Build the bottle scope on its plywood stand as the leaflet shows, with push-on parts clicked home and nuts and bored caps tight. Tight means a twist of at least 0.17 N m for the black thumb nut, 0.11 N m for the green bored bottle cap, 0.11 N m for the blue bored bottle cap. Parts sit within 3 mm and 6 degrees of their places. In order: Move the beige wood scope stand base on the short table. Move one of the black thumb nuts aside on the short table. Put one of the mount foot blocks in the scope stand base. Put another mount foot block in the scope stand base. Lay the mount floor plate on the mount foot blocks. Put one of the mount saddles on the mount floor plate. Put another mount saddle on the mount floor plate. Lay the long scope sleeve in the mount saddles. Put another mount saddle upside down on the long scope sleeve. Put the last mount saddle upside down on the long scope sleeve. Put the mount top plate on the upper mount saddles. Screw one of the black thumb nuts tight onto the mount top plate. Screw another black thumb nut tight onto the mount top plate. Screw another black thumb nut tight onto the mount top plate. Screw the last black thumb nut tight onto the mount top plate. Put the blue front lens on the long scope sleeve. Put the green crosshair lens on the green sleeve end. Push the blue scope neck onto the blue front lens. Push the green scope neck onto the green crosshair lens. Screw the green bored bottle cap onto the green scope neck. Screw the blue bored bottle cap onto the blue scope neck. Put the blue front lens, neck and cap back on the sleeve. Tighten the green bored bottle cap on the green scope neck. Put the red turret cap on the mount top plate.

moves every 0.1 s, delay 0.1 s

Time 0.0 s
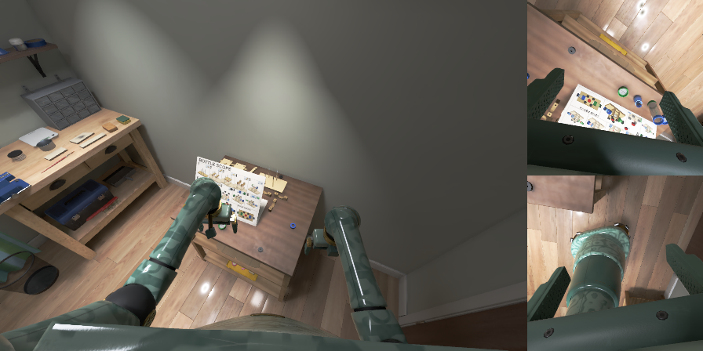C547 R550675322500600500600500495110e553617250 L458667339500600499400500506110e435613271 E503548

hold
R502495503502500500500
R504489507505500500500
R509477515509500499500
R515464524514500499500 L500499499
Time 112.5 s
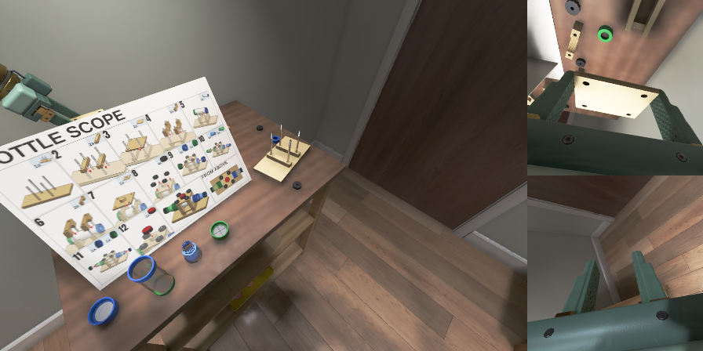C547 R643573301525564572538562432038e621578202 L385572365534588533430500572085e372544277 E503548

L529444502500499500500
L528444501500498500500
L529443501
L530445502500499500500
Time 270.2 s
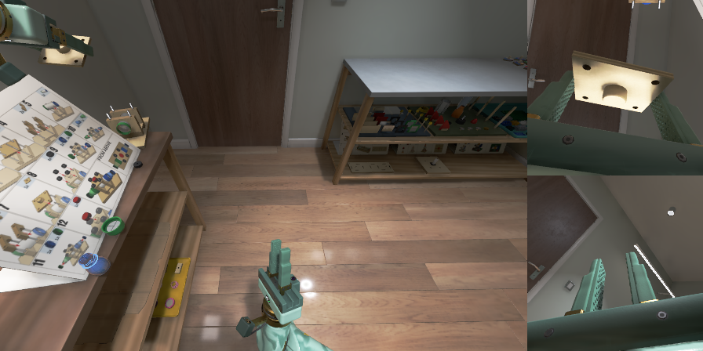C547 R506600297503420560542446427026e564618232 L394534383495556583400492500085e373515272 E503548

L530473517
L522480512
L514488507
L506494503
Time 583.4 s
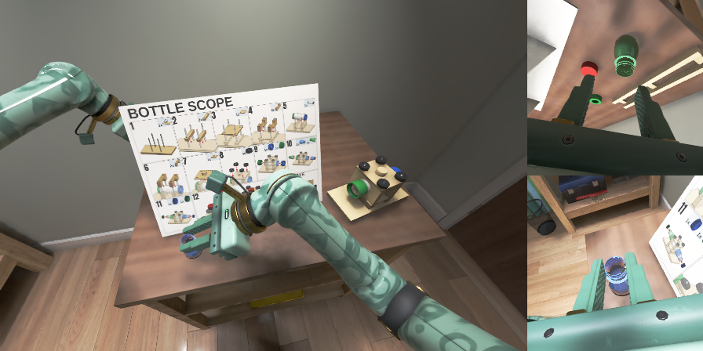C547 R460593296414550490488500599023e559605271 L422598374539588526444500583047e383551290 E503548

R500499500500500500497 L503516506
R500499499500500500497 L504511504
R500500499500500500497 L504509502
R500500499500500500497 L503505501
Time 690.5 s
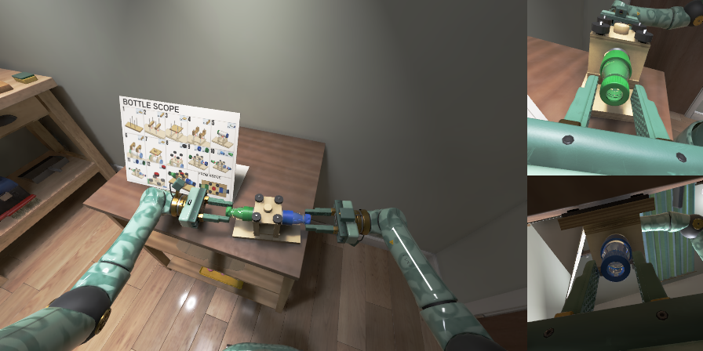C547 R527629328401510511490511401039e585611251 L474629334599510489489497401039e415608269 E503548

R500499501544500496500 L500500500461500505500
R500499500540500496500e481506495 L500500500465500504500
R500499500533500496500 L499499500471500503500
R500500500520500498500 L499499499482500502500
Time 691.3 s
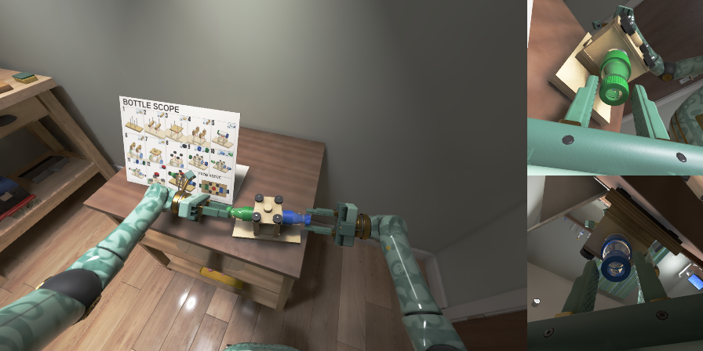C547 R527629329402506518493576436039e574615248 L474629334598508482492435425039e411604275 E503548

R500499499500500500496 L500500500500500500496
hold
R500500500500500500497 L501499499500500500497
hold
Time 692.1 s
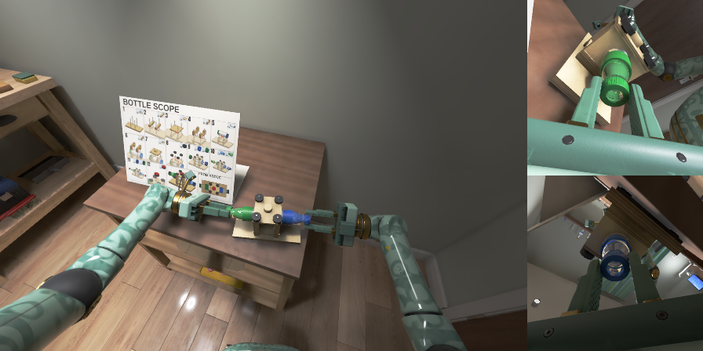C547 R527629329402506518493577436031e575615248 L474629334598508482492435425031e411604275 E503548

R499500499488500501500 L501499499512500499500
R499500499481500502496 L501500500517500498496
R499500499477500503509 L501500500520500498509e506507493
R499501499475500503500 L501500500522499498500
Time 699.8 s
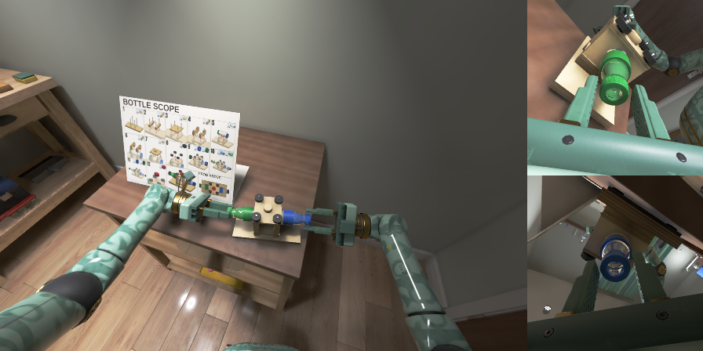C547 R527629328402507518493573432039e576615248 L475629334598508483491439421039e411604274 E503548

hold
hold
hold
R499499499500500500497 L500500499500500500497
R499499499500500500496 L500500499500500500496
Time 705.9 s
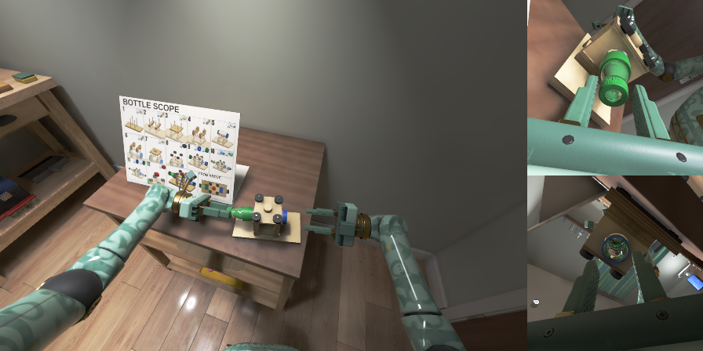C547 R527629329402506517494577436039e574615248 L475629334598508483492435424039e411604275 E503548

E425528
E398538
E388542
E396539
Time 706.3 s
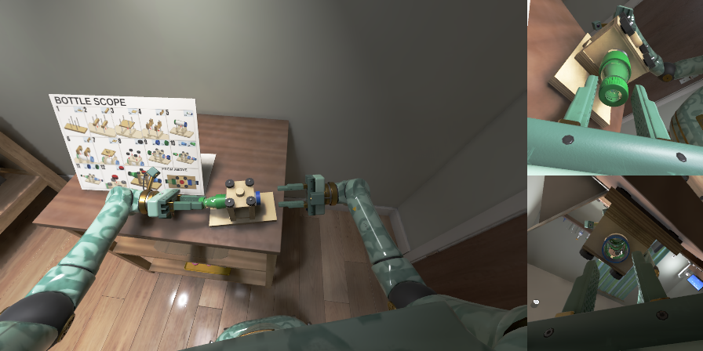C554 R496627334401506485514577437039e566613273 L445627323599508515516435426039e403602247 E484555

E422530
hold
hold
hold
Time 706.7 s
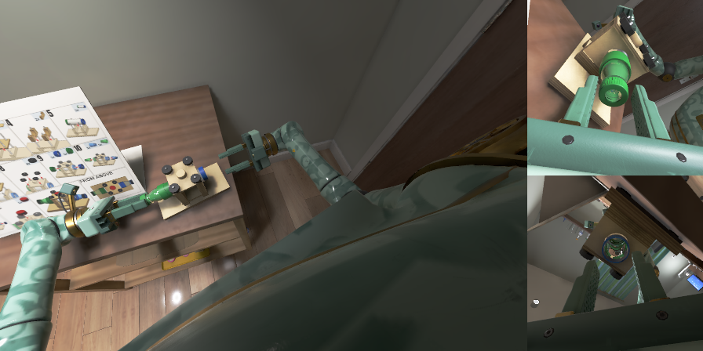C561 R466626331411506455533577445039e552612294 L421626304589508544538435434039e405601219 E466562

hold
hold
hold
hold
R507499503500500500519 L495499497
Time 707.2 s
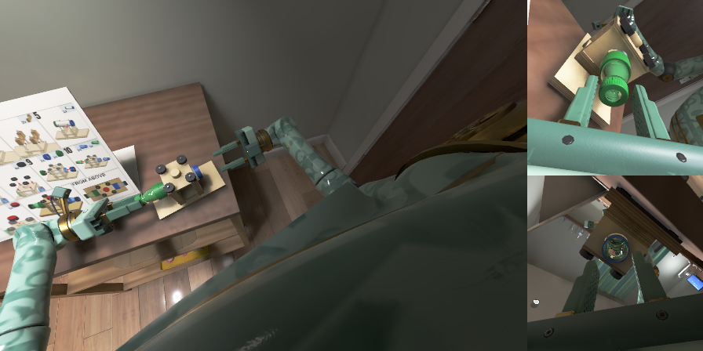C562 R464626330412506454534577446039e551612295 L420626302588508546540435435039e406601217 E465562

R515498507500500500540 L489498494
R522498511500500500540 L485498492
R526499513500500500539 L483497491
R526505512499501497500 L486493490503500502500
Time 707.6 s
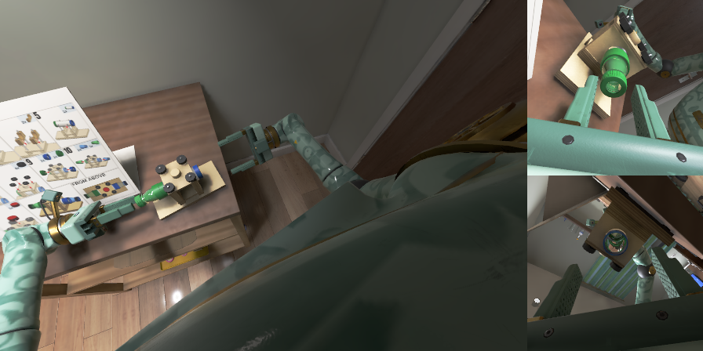C562 R473625335412507454534576445109e557611298 L413625299588508547540435435039e403599216 E465562

R525513510497502492500 L492489490507500505500
R525525507495504486500e517497499 L498481488514500509500e503505481
R526536505493506480500e517498495 L503473488519500511500
R526541504493508476500e518497496 L505470487521500513500
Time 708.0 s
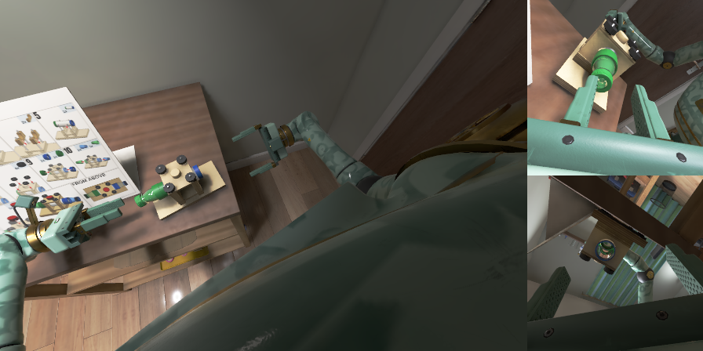C562 R483634338412518457543567439110e563609299 L412619295587509548546450426039e402599211 E465562

R527542504493508476500e517496498 L504470487521500513500
R527542504493507476500e513496500 L504471488521500512500
R528542504492507476500 L504472489520501511500
R528542504493507476500 L504478491515501509500
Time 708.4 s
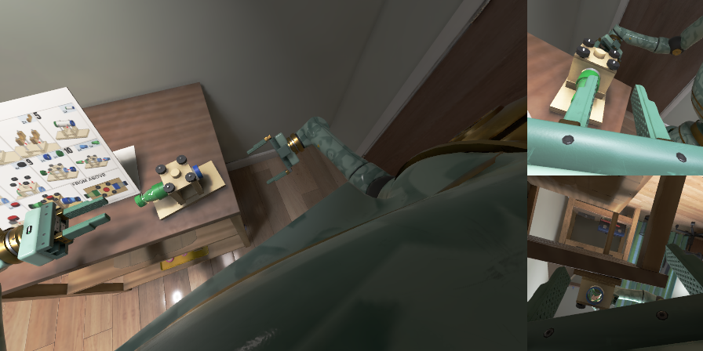C562 R494652340419545463556541428110e570608298 L413606290585511552553485416039e405601201 E465562

R528542504493507476500 L503486494510500505500
R528540503493507476500 L501493497505500502500
R526537503494507478500
R520528502496505483500
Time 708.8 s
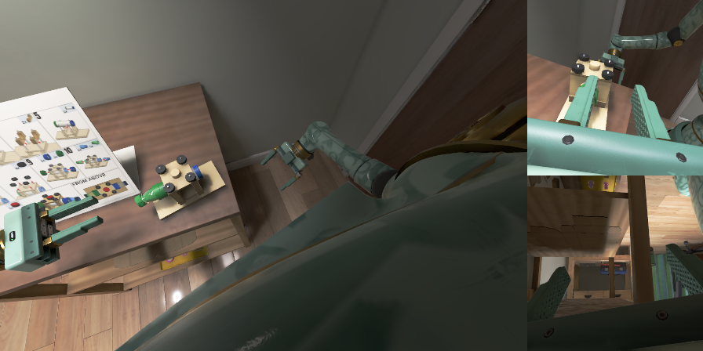C562 R508672341437569464556508418110e572606302 L414601288584510553553499415039e406602198 E465562

R514518501497503489500
R507508501499502494500
hold
R500500499
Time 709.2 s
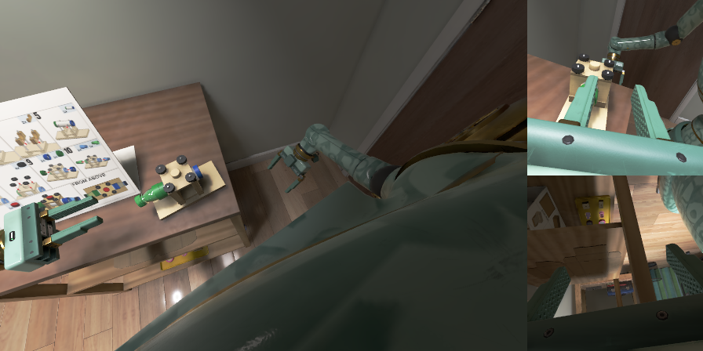C562 R512677342444574464554500416110e572605303 L414601288584510553553499415039e406602198 E465562

hold
R500500499500499500497
R506503495501497499500
R513507490504495498497e506502490
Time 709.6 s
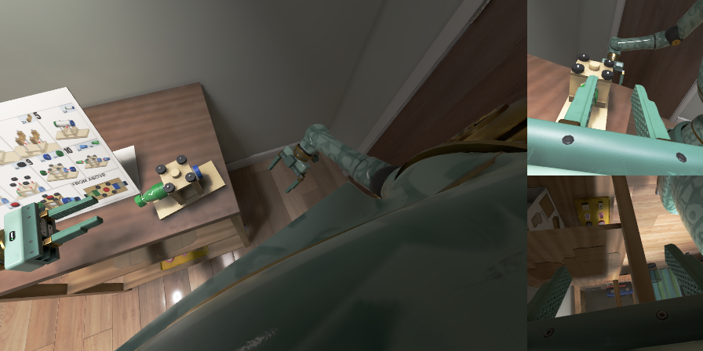C562 R513678341445575463556500417107e572605303 L414601288584510553553499415039e406602198 E465562

R523513482507491497500e513503483
R532518474509487495497
R538521471511484494500
R540522470512484493497
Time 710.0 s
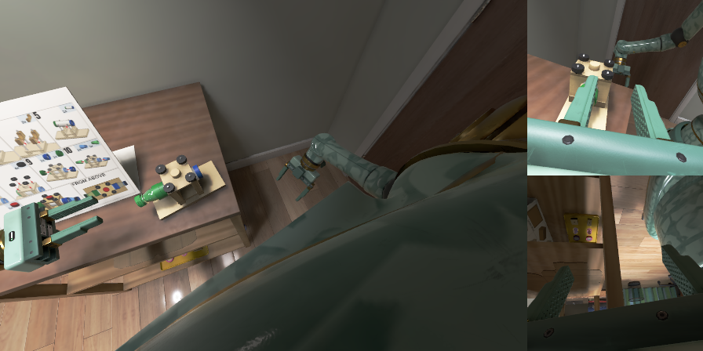C562 R523684332455582465568506427101e577606297 L414601288584510553553499415039e406602198 E465562

R540522470511484493500
R541523469511483493497
R540523470512483494500
R540522470512484494497
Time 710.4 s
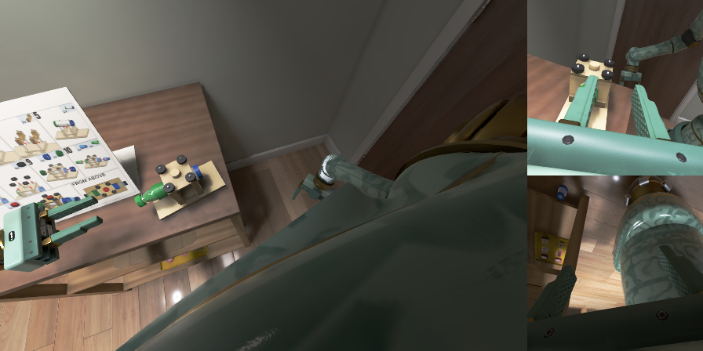C562 R541694319472591471585509448095e587604286 L414601288584510553553499415039e406602198 E465562

R540521471511484493500e514493472
R540522470511483493497
R540522470512483493500
R540522471512484493497
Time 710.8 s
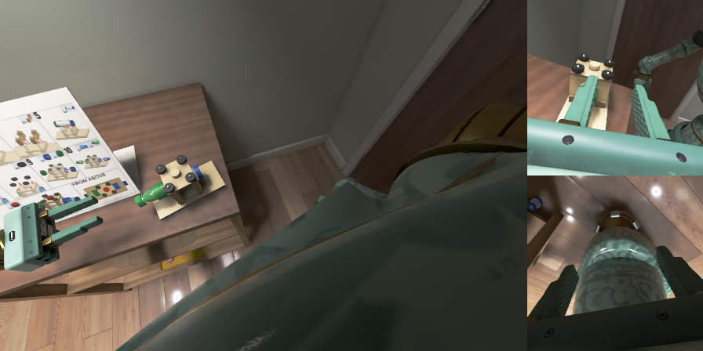C562 R561705304488598484597507476089e595600271 L414601288584510553553499415039e406602198 E465562

R538520473512485494500
R535518474511486494497
R526514480508489495500
R517509488505493497497
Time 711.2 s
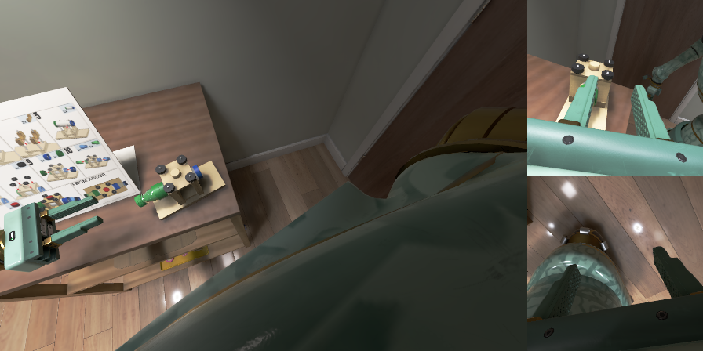C562 R575713294499600498600501497083e598597263 L414601288584510553553499415039e406602198 E465562

R508504494503497498500
R503501497501499499497
hold
R500500501500500500497
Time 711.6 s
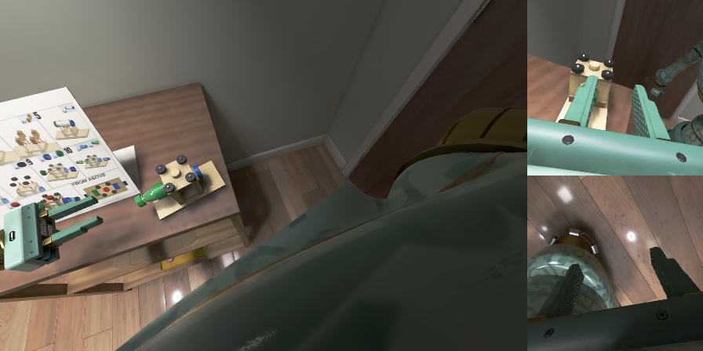C562 R578714292500600500600500500077e598597261 L414601288584510553553499415039e406602198 E465562

hold
R500500500500501500497 B500499501
B498496506
R500500500500500500497 B496491515
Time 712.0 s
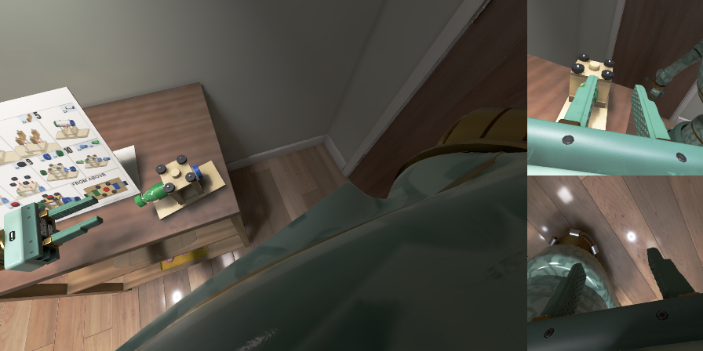C562 R578714292500600500600500500071e598597261 L414601288585510553553499415039e406602198 E465562

B494485525
R500500500500500500497 B493479535
B491474544
R501500500500500500497 B489470552
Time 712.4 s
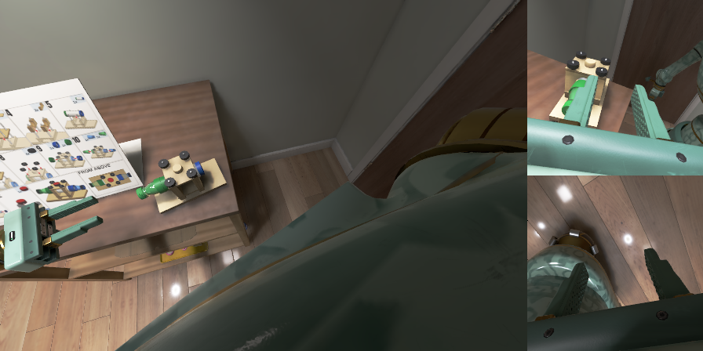C562 R578714292500600500600500500065e598597261 L414601288584510553553499415039e406602198 E465562

B487465559
R500500500500500501497 B486461565
B486458570
R500500501500500500497 B485455575
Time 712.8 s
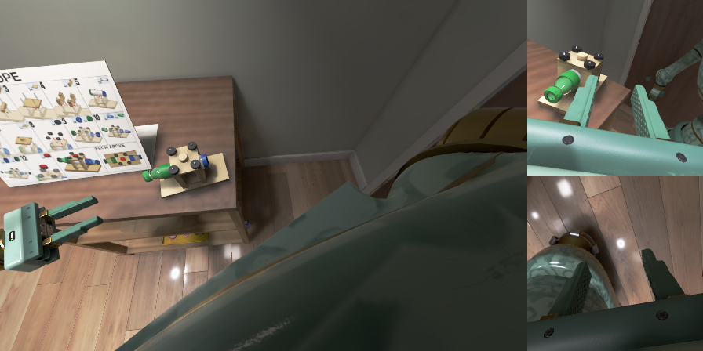C562 R577714292500600500600500500059e596597259 L414601288584510553553499415039e403602201 E465562

B485454577
R500499500500500500497 B484453579
B484452580
R500500499500500500497 B485453579
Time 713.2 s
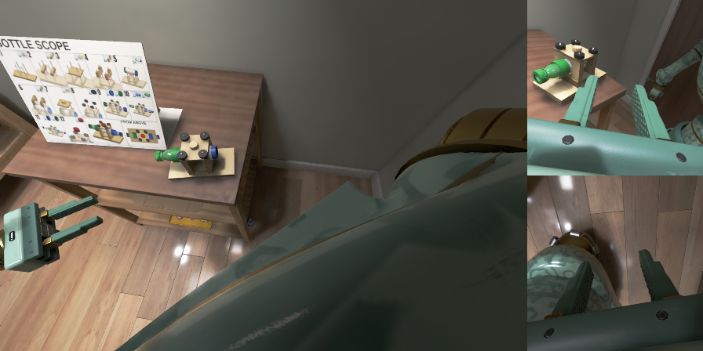C562 R577714293500600500600500500053e598597262 L414601288584510553553499415039e406602198 E465562

B485455576
B485456573
B486459568
B487462563
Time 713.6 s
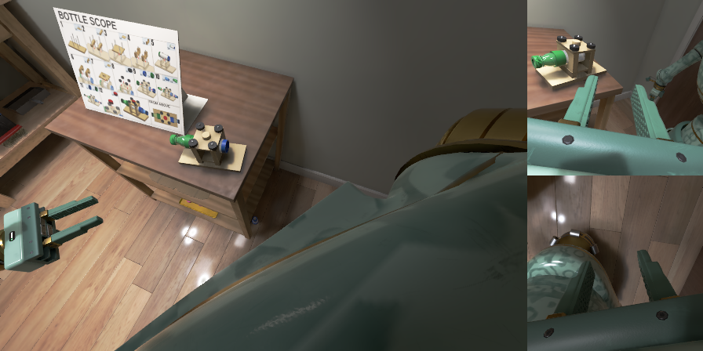C562 R577714292500600500600500500050e597597262 L414601288584510553553499415039e405602198 E465562

B488466557
B489471549
B491476540
R500499500 B493482531
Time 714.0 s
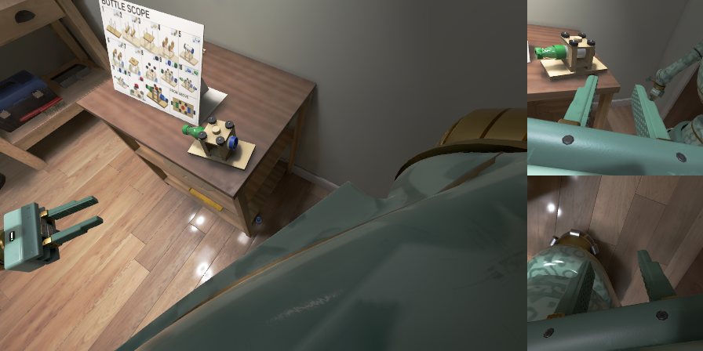C562 R577714292500600500600500500050e596597260 L414601288584510553553499415039e404602199 E465562

B495488522
B497493512
B499496506
R500500500 B498496508
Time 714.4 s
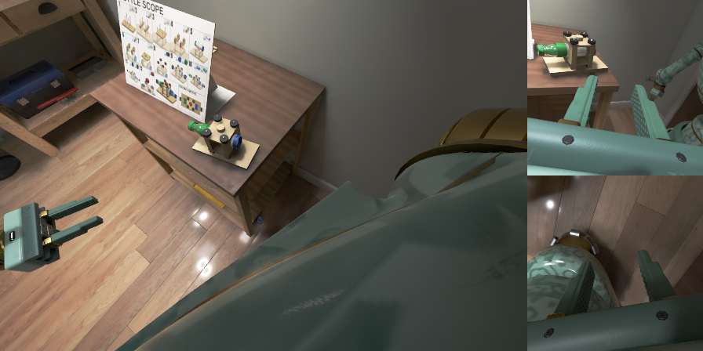C562 R577714292500600500600500500050e597597261 L414601288584510553553499415039e405602198 E465562

B496493517
B494489527
B491485536
B489481545
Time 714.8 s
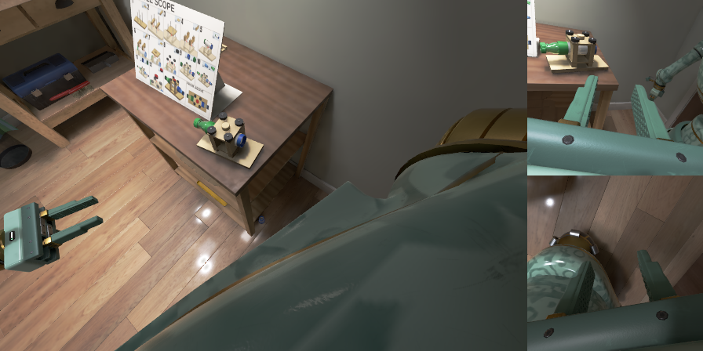C562 R578714292500600500600500500050e598597261 L414601288585510553553499415039e406602198 E465562

B488478553
B486475560
B485471566
B484469572
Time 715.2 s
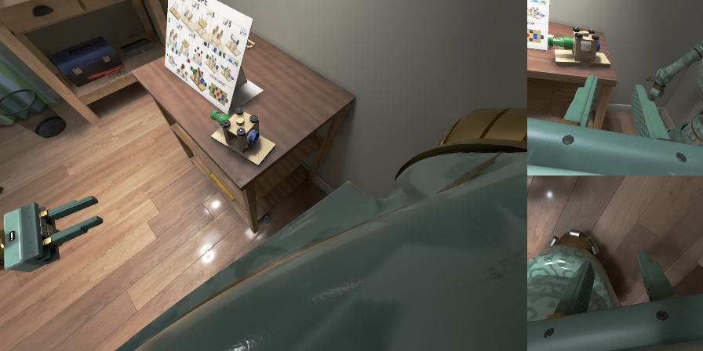C562 R578714292500600500600500500050e598597262 L414601288584510553553499415039e406602198 E465562

B483468576
B482466578
B482465580
B482465580
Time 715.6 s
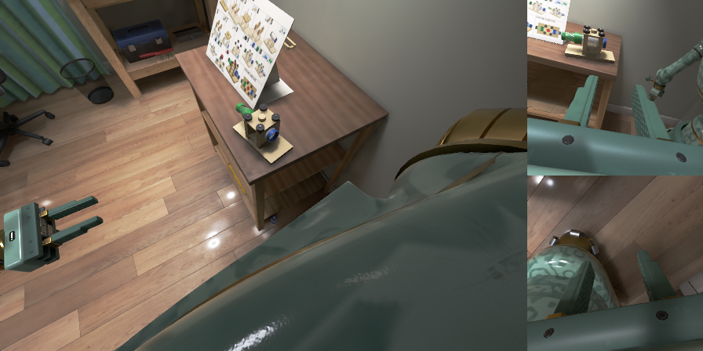C562 R577714292500600500600500500050e598597262 L414601288584510553553499415039e406602198 E465562

B482466579
B483467577
B484468573
B485470568
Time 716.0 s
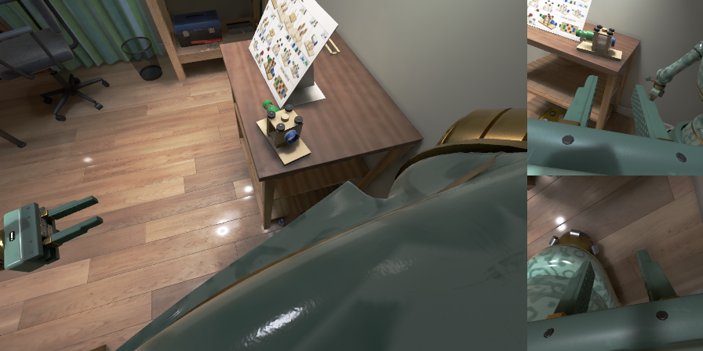C562 R577714292500600500600500500050e598597262 L414601288584510553553499415039e406602198 E465562

B486473563
B487476557
B488479549
B490483541
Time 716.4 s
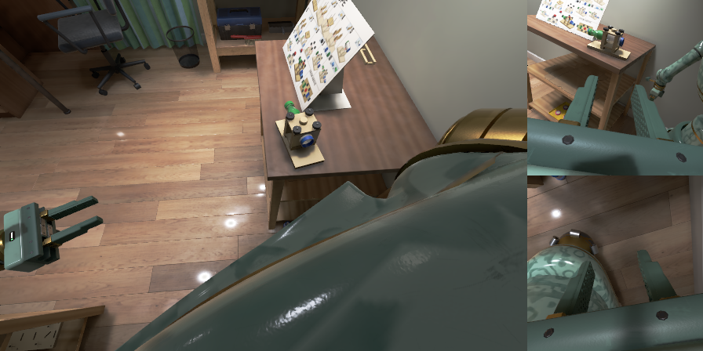C562 R577714292500600500600500500050e597597260 L414601288584510553553499415039e404602200 E465562

B492487531
B495491521
B497495512
hold
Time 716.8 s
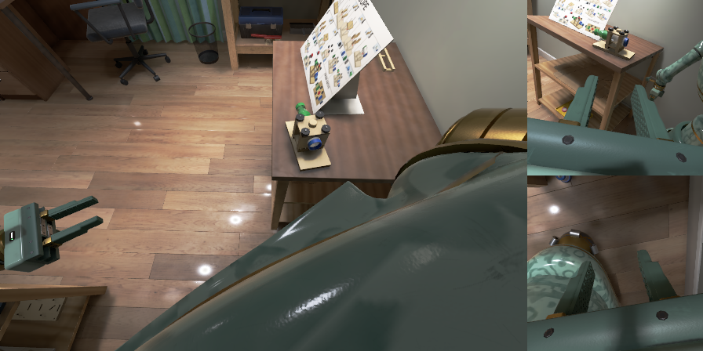C562 R577714292500600500600500500050e597597261 L414601288584510553553499415039e406602198 E465562

hold
hold
hold
B500499500
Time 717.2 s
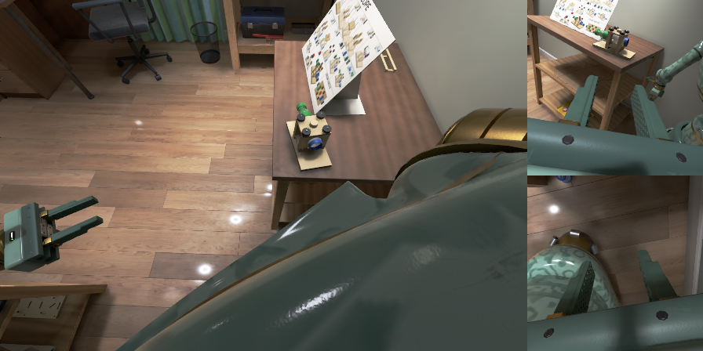C562 R577714292500600500600500500050e598597261 L414601288584510553553499415039e406602198 E465562

B498494500
B496485500
B494478500
B494478500
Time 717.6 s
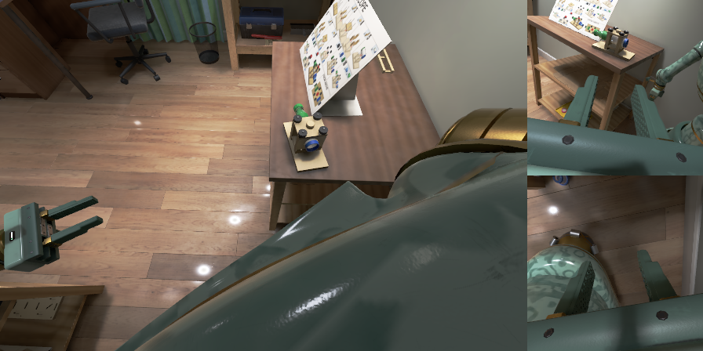C562 R578714292500600500600500500050e598597261 L414601288585510553553499415039e406602198 E465562

B496487500
hold
hold
hold
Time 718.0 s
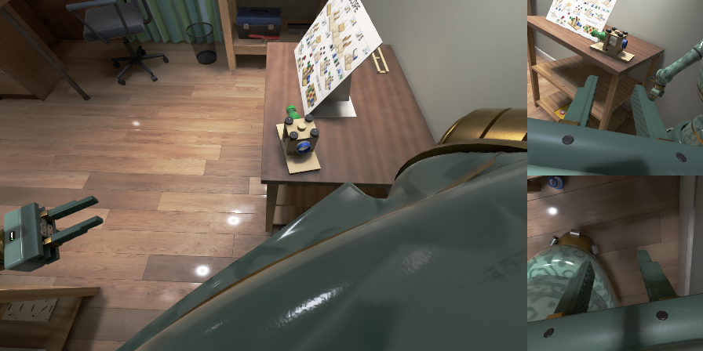C562 R578714292500600500600500500050e598597262 L414601288584510553553499415039e406602198 E465562

hold
hold
hold
hold
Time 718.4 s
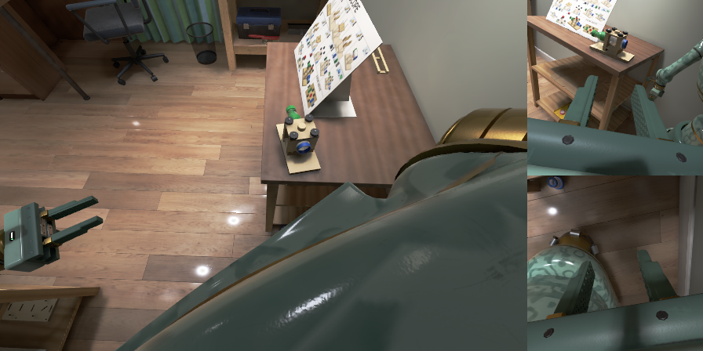C562 R578714292500600500600500500050e598597261 L414601288584510553553499415039e406602198 E465562

R500502500 L500502500e495499497
R501506499e499506500 L500507500e489499493
R500510499e499510500 L500511500e486501491
R500514500e498514501 L500514500e487505492
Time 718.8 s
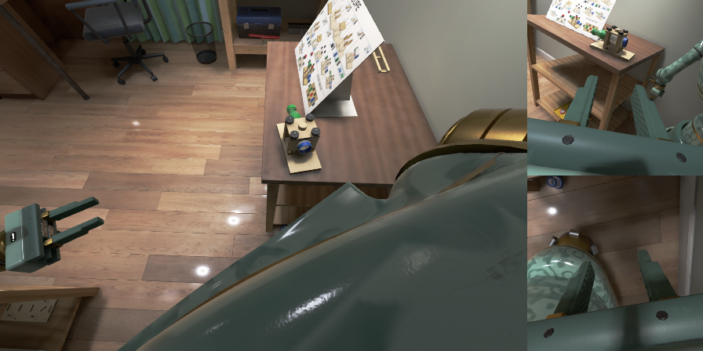C562 R578714291500600500600500500050e598596261 L415601287585510552553499415039e404600196 E465562

R501518500e497517502 L500518500e488510493
R501521499e496519503 L500522500e489512494
R500524499e494521504 L499525500e490513495
R500523499e494521504 L499523500e491514497
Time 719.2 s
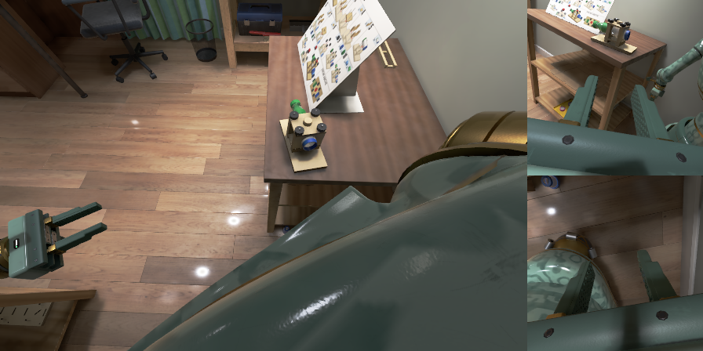C562 R581715288500600500600500500050e598597259 L417603284584510553553499415039e400596189 E465562

R501521500499500500500e496519503 L500521500499500500500e492515497
R501519500e498518503 L500519500e493515497
R500519499e498518503 L501520499e493516497
R500519499e498518502 L500520499500500499500e493516497
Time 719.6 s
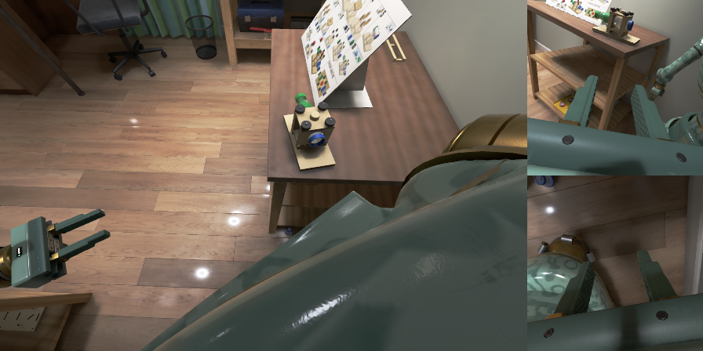C562 R583716284500600499600500500050e599595257 L419603281584511553553498415039e400593185 E465562

R500520500e497519503 L500521500e493517498
R500520500e497518503 L500520500e493517498
R500520500e497518503 L500520500e494517498
R500519500e497518503 L500519500e494517499
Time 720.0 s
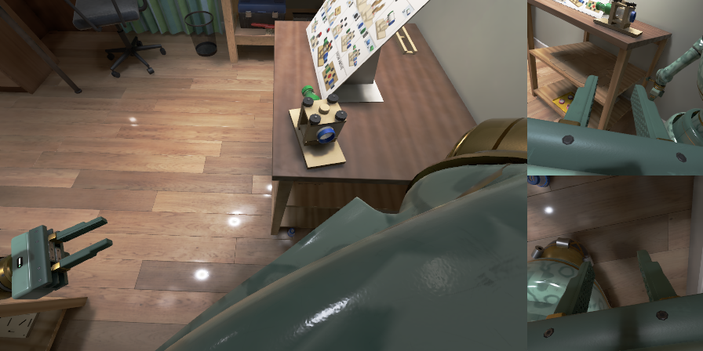C562 R586715280500600499600500500050e601593254 L422602277584510553553498415039e399590180 E465562

R500521499500500499500e496519504 L500521500e494516499
R500520500e496518504 L500520500e494516499
R500519500e497517503 L500519499e494516498
R500520499e497518503 L500520499e494516498
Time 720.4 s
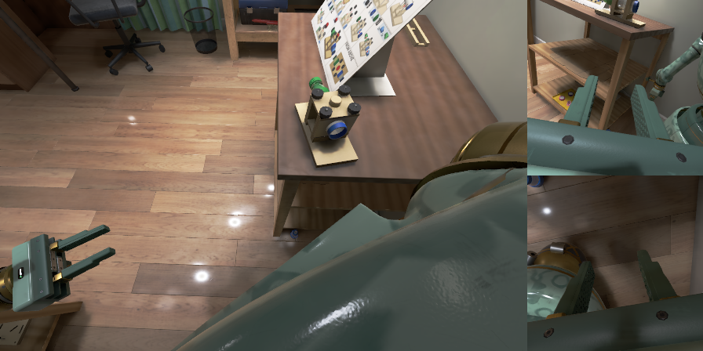C562 R589714276501600499600499500050e602592251 L425602273584510553553498415039e400588175 E465562

R500520500e497518503 L501520500e494516499
R500520500e497518504 L501520500e494516499
R500521500e496518505 L500520500e494516499
R501519500e497518504 L500519500e494515499
